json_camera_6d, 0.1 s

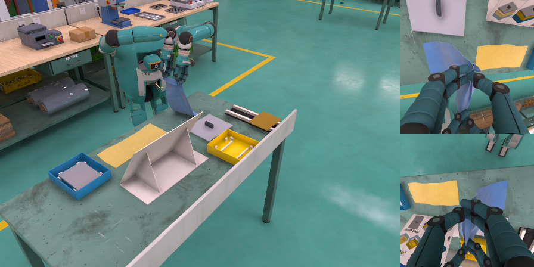R -202 -335 1846, -16 91 40, 62 -22 75, 0, tips 0 -1 143, 12 -4 143, -12 -4 145. L -115 -290 1786, -17 90 39, -62 21 -76, 0, tips 0 7 145, 12 -4 146, -12 -3 147. Base. Camera 1052, 0 -82 -57
{"right": {"position": [-0.202, -0.335, 1.846], "rotation": [-0.769, -0.364, 0.526, 0.620, -0.221, 0.753], "gripper": 0.000, "thumb": [0.000, -0.001, 0.143], "index": [0.012, -0.004, 0.143], "middle": [-0.012, -0.004, 0.145]}, "left": {"position": [-0.115, -0.290, 1.786], "rotation": [0.767, 0.368, -0.525, -0.620, 0.214, -0.755], "gripper": 0.000, "thumb": [0.000, 0.007, 0.145], "index": [0.012, -0.004, 0.146], "middle": [-0.012, -0.003, 0.147]}, "base": [0.000, 0.000, 0.000]}

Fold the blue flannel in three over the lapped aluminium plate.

{"right": {"position": [-0.195, -0.378, 1.826], "rotation": [-0.769, -0.367, 0.524, 0.608, -0.165, 0.777], "gripper": 0.000, "thumb": [0.000, 0.015, 0.132], "index": [0.012, -0.013, 0.138], "middle": [-0.012, -0.018, 0.137]}, "left": {"position": [-0.108, -0.332, 1.768], "rotation": [0.767, 0.368, -0.525, -0.610, 0.167, -0.775], "gripper": 0.000, "thumb": [0.000, -0.016, 0.132], "index": [0.012, 0.014, 0.137], "middle": [-0.012, 0.015, 0.136]}, "base": [0.000, 0.000, 0.000]}
